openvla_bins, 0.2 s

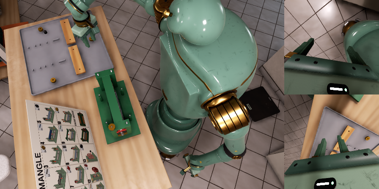R -246 -253 921, 0 42 91, -50 78 -37, 37. L 303 467 1264, -1 42 91, -35 -85 39, 110. Base. Camera 1765, 1 -42 -91

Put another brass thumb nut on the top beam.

116 98 155 128 100 68 85 128 128 128 128 128 128 255 128 128 128
